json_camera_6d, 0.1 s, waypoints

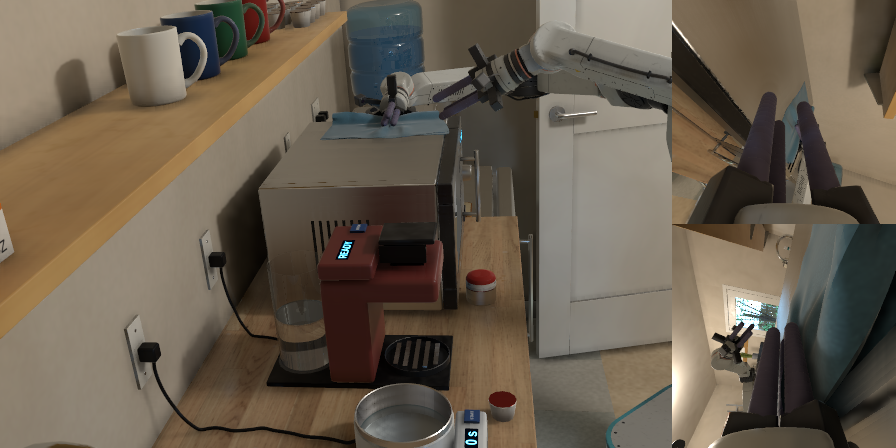R 126 -249 1845, -17 44 -88, -79 47 39, 9. L 221 -239 1576, -78 39 49, -53 -83 -17, 30. Camera 793, -10 -92 -38
{"right": {"position": [0.126, -0.249, 1.845], "rotation": [-0.585, -0.767, -0.264, -0.792, 0.471, 0.388], "gripper": 0.009}, "left": {"position": [0.221, -0.239, 1.576], "rotation": [-0.342, 0.391, -0.854, -0.528, -0.832, -0.170], "gripper": 0.030}}

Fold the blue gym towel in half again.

{"right": {"position": [0.126, -0.246, 1.847], "rotation": [-0.584, -0.771, -0.254, -0.792, 0.474, 0.384], "gripper": 0.004}, "left": {"position": [0.220, -0.238, 1.576], "rotation": [-0.344, 0.387, -0.856, -0.525, -0.835, -0.166], "gripper": 0.030}}
